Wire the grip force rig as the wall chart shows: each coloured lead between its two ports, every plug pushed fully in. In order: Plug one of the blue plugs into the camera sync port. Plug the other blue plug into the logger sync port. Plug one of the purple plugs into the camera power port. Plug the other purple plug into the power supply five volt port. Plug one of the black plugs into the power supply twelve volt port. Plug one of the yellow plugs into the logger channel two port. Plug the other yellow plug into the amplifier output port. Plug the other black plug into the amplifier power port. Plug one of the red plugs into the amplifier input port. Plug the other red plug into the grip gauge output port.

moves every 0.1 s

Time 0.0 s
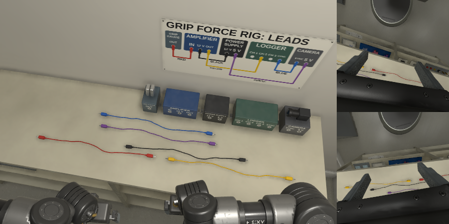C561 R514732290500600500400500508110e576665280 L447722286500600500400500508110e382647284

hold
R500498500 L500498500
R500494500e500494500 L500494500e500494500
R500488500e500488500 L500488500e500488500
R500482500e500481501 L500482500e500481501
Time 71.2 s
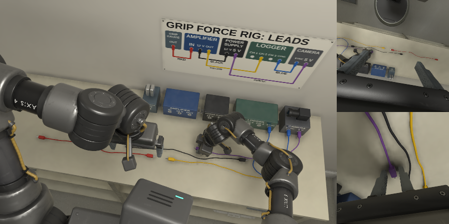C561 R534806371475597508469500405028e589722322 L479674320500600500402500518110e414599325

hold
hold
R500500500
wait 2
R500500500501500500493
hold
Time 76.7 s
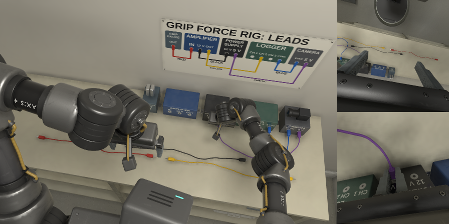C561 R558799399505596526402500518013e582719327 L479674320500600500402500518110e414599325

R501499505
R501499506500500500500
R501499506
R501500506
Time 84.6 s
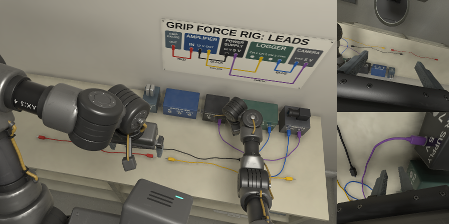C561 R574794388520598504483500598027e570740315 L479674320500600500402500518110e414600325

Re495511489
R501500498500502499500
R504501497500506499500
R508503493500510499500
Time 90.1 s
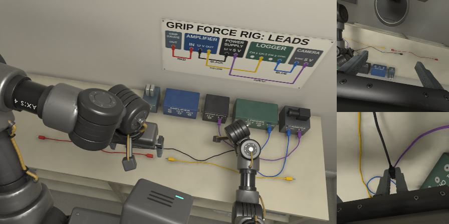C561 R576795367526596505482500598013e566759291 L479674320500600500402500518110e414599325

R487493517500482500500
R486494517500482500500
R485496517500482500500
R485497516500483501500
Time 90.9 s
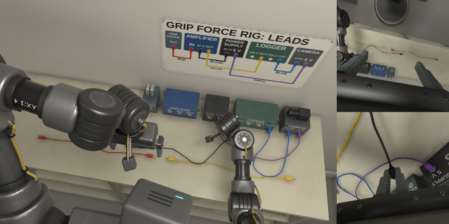C561 R565793378521597515440500580013e563755298 L479674320500600500402500518110e414599325

R482500512501483501500
R482500512500483500500
R481499512500484500500
R481499512500484500500
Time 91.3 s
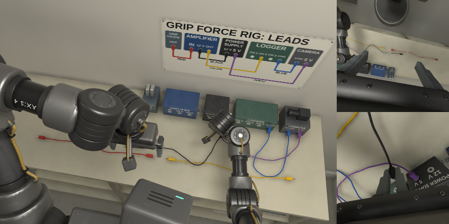C561 R558793383517596520424500565013e562753301 L479674320500600500402500518110e414599325

R481500512500484500500
R482500512500483500500
R483500512500483500500
R484500513500483501500e500489514
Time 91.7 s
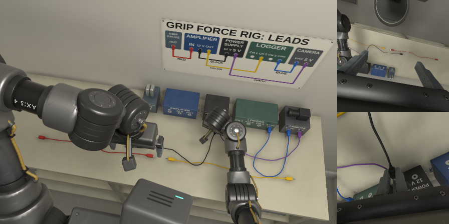C561 R552793388513597523412500547013e561750305 L479674320500600500402500518110e414599325

R484501514500483501500
R485503517500482500500
R486507517500482500500
R491510517500486500500
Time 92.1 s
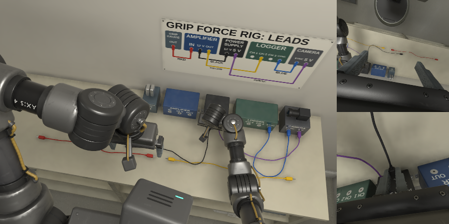C561 R546795394507597525403500525013e562745311 L479674320500600500402500518110e414599325

R496511516500490501500
R500511514
R501509511
R501506506501499500500
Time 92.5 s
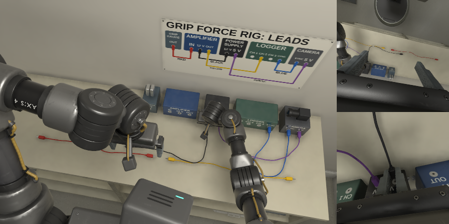C561 R546799399505597525402500519013e565740316 L479674320500600500402500518110e414599325

hold
hold
hold
hold
R501500502
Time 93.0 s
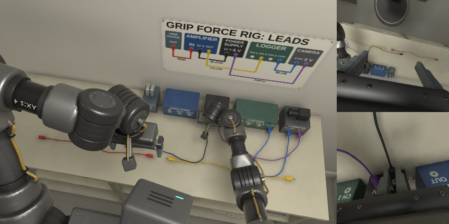C561 R546799399505596526402500518013e565740316 L479674320500600500402500518110e414599325

R501500503
R501500505
R501500504
R501499505
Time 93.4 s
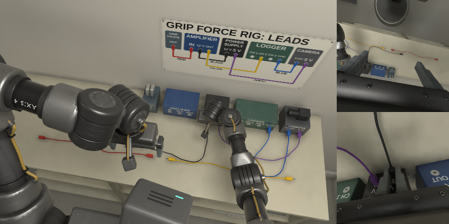C561 R546799401505596526402500518013e565738317 L479674320500600500402500518110e414599325

R502499505
R502499506
R502500506
hold
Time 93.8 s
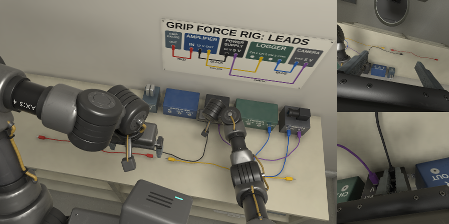C561 R546799402504597525402500518013e565736319 L479674320500600500402500518110e414599325

hold
hold
R502499505
R502499507
R502500508
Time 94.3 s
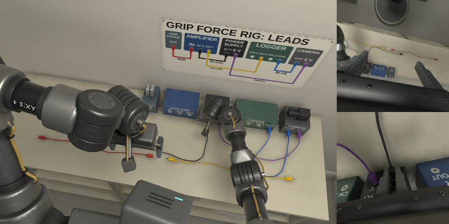C561 R546799402504597525402500518013e565736319 L479674320500600500402500518110e414599325

R502500509
R502500509
R502500509
hold
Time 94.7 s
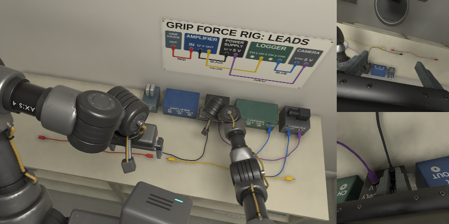C561 R547799403504597525402500518013e564734321 L479674319500600500402500518110e414599325

hold
hold
R502500507
R502499505
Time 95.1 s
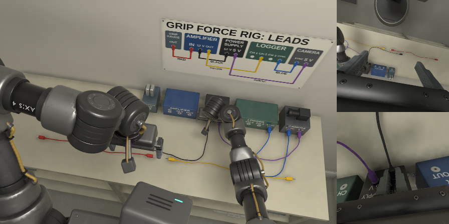C561 R547799403505597524402500518013e564734321 L479674319500600500402500518110e414599325

R501499502
R501499500
R500499498
R500499496
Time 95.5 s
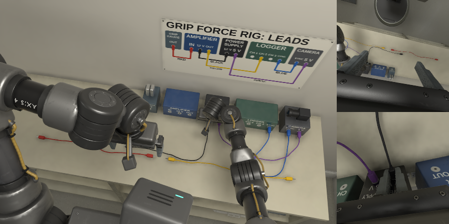C561 R547799403504597525402500518013e565736319 L479675321500600500402500518110e414599325

hold
hold
hold
R500499496499500500515
R500499496499500500513
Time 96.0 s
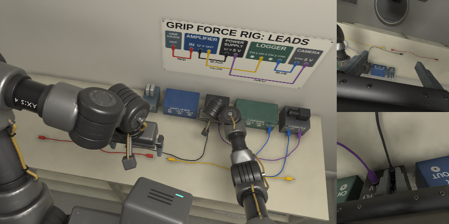C561 R546799403504596526402499518013e565737319 L479675321500600500402500518110e414599325

hold
hold
R499499499
R499496500
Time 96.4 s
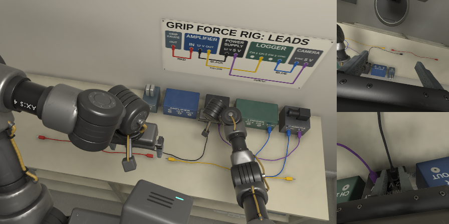C561 R547798402504596526402500518026e565737318 L479674320500600500402500518110e414599325

R499490500
R500486499
R500486498
R500491499
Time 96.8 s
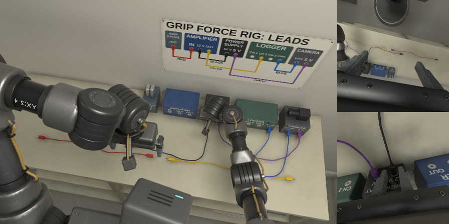C561 R546794402504597526402500518026e564737318 L479674320500600500402500518110e414599325

hold
hold
R500500500
hold
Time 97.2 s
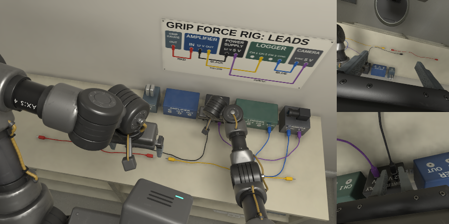C561 R546793402504597526402500518026e564737318 L479674320500600500402500518110e414599325

R503499497500502500500
R508498492500506500500
R514497486500510500504
R520496482500513500500
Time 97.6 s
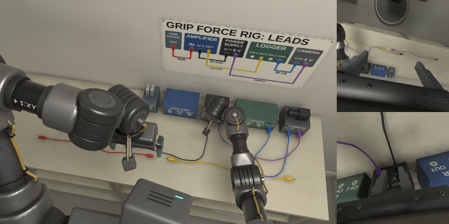C561 R549792399506597525403500524027e565740316 L479674320500600500402500518110e414599325

R523497479500516500500
R526498478500517500497
R526499477500517499500
R527499477500517499500
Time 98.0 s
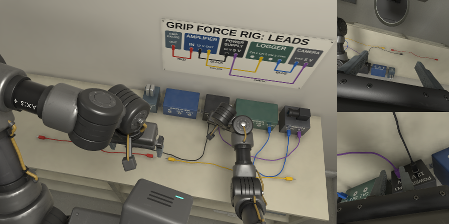C561 R558792391511596524410499544027e565747308 L479674320500600500402500518110e414599325

R528500477499517500500
R530501478499517500500
R531502478500517500500
R532502478500517499500e505510486
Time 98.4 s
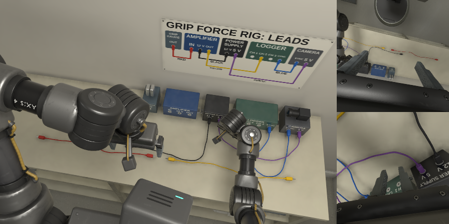C561 R569792382516597520423500563027e565753301 L479674320500600500402500518110e414599325

R532502478500517499500
R533501478500517499500
R533502476500517500500
R533502477500517500500
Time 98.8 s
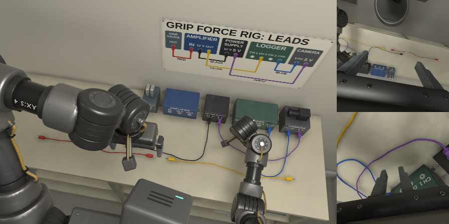C561 R582792374520596517438499579027e567756295 L479674320500600500402500518110e414600325

R533503477499517500500
R533503478499516500500
R532503477500516500500
R531503476500516499500
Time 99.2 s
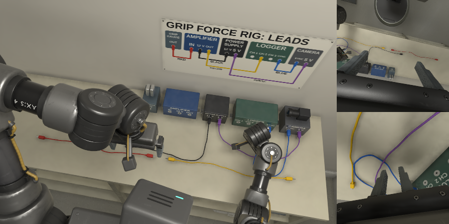C561 R594794365523597511457500590027e570759290 L479674320500600500402500518110e414600325

R530503476500516499500
R531504476500516500500
R531504476500515500500
R530505476500515500500e509503489
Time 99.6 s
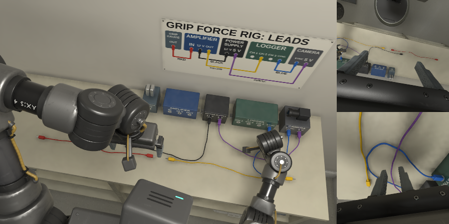C561 R606795356525597506477500597027e574761284 L479674320500600500402500518110e414600325

R530505475500515500500
R529506475500515500500
R529506475499515500500
R529506475499514499500
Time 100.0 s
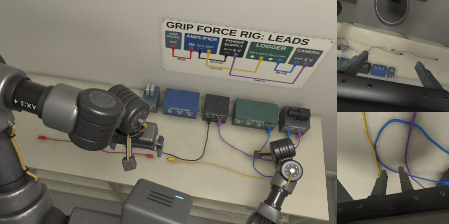C561 R617797347526597501496500600027e577762280 L479674320500600500402500518110e414599325

R527507477500513499500
R523507479500512500500
R519504483500510500500
R514503487500507500500
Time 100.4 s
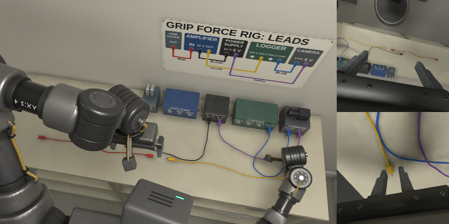C561 R626800339525597497512500599027e581762275 L479674320500600500402500518110e414599325

R509502492500504500500
R504501496500502500500
hold
hold
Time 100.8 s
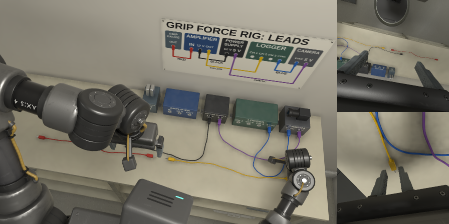C561 R628800337525597496516500599027e582762274 L479674320500600500402500518110e414599325

hold
R500502500
R500506500500499500500
R500510500
R500512501500498500500
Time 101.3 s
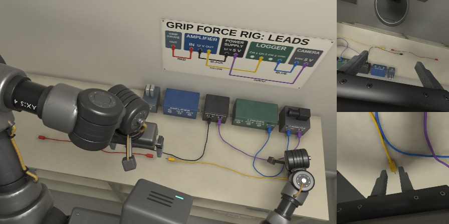C561 R628802337526597496515500599027e583762273 L479674320500600500402500518110e414599325

R500511501
R499510501500498500500
R499507500
R499505500
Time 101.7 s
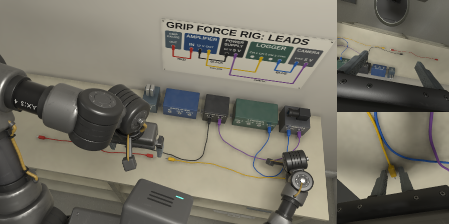C561 R628806337526597496513500599027e585762271 L479674320500600500402500518110e414599325

hold
hold
hold
R500500500500499500493
hold
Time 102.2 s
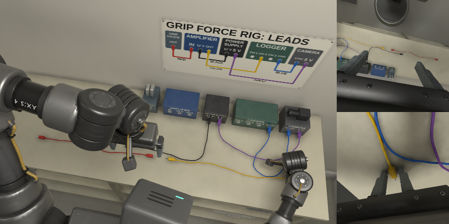C561 R628807337526597496513500599027e585762271 L479674320500600500402500518110e414599325

hold
hold
R500500500500500500493
hold
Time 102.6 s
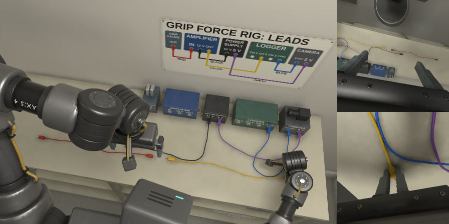C561 R628807337526597497512500599014e585762271 L479674320500600500402500518110e414599325

R500500500500500500495
hold
R500500500500500500495
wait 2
R500491499
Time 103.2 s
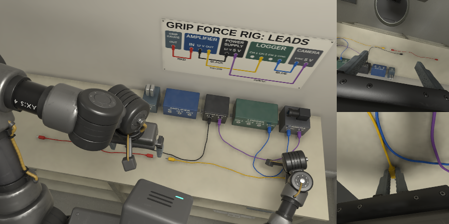C561 R628807337526597496512500599013e585762271 L479674320500600500402500518110e414599325

R499481498500499500500
R498475499500496500500
R496477500500494500500e486500511
R493481504500491500500
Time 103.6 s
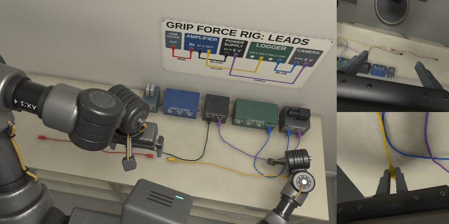C561 R627798337526597498507500600013e581763274 L479674320500600500402500518110e414599325

R489486509500489500500
R486488515500486500500
R482490517500484500500
R480491519500483500500
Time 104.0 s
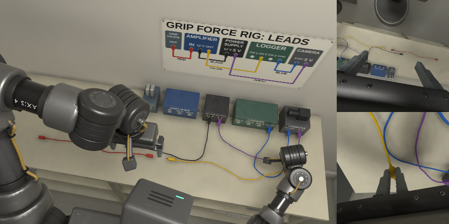C561 R622794342526597503488500599013e576762278 L479674320500600500402500518110e414599325

R478493521500482500500
R478495522500481500500
R478497521500481500500
R481498520500483500500
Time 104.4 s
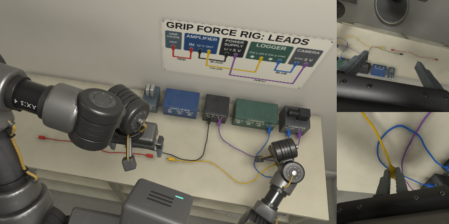C561 R613792350524597509464500593013e572762282 L479674320500600500402500518110e414599325

R483498519500484500500
R483499518500484500500
R483500517500484500500
R483500518500484500500
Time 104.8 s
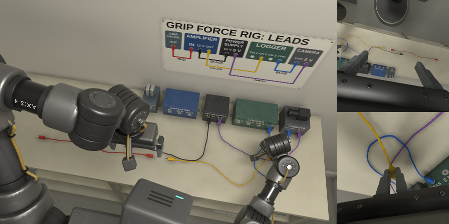C561 R607792357522597514445500584013e570761285 L479674320500600500402500518110e414599325

R484500518500484500500
R484500519501484501500
R484500518500484501500e495495514
R485499519500484500500
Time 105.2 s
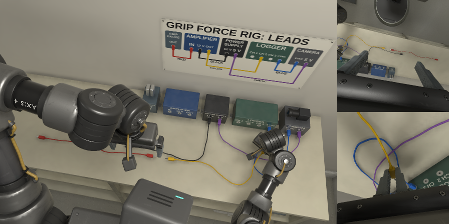C561 R601792364518597518429500571013e569759289 L479674320500600500402500518110e414599325

R484499519500484500500
R485499520500484500500
R486500520500484500500
R487500520500484500500
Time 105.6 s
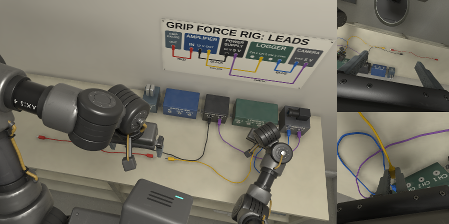C561 R596792371515597521417500556013e569756294 L479674320500600500402500518110e414599325

R489500520501484500500
R488502521501483501500
R488504522500482500500
R489508522500482500500
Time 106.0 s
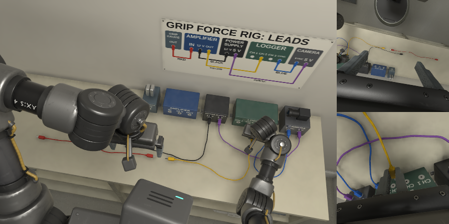C561 R591793380509597524406500534013e572753299 L479674320500600500402500518110e414599325

R491510522500484500500
R495512521501488501500
R498510520501492501500
R501508517
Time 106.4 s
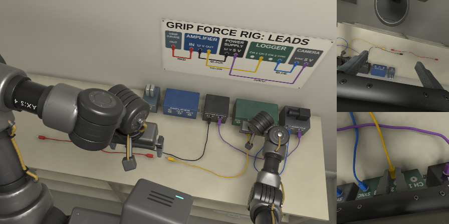C561 R589797388505597526402500519013e580748303 L479674320500600500402500518110e414599325

R502506513500498500500
R501504508
hold
hold
hold
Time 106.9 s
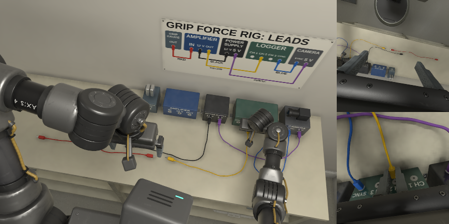C561 R590798390505597526402500518013e583745305 L479674320500600500402500518110e414599325

hold
R500500501
R501500503
R501499504
R501499504
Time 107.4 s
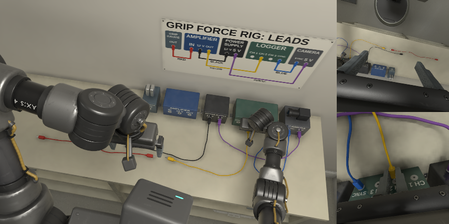C561 R590798391505597526402500518013e583744306 L479674320500600500402500518110e414599325

R500500504
R501500504
R501500504
R501500505
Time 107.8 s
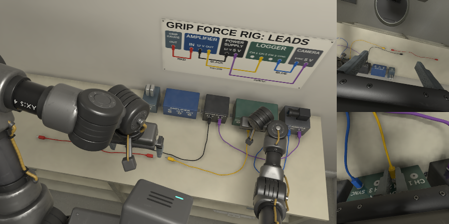C561 R590798393504597525402500518013e583743307 L479674320500600500402500518110e414599325

hold
hold
hold
hold
R501500503
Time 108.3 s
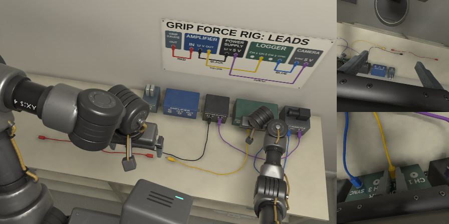C561 R590798393504597525402500518013e584742308 L479674320500600500402500518110e414599325

R501500505
R501500506
R501500507
R502500509
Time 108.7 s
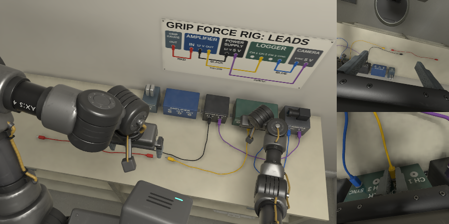C561 R591798394504597525402500518013e584741309 L479674320500600500402500518110e414599325

R502500510
R502500510
R502500509
hold
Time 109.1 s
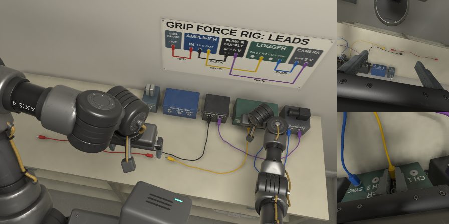C561 R591798395504597524402500518013e584739310 L479674319500600500402500518110e414599325

hold
hold
R502500507
R501500505
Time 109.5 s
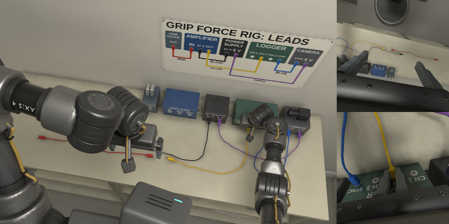C561 R591798395504597524402500518013e584740310 L479674319500600500402500518110e414599325

R501500503
R500500501
R500500499
R499500497
